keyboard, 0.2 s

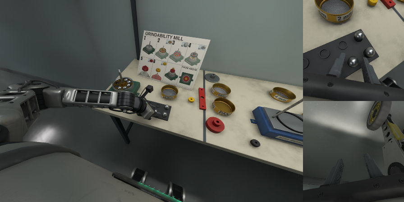R 328 784 -134, -4 98 20, -98 0 -19, 50. L 21 442 310, 55 77 33, 52 0 -86, 40. Base. Camera 1272, 0 76 65, 100 0 0

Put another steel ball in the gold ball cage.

L> f1
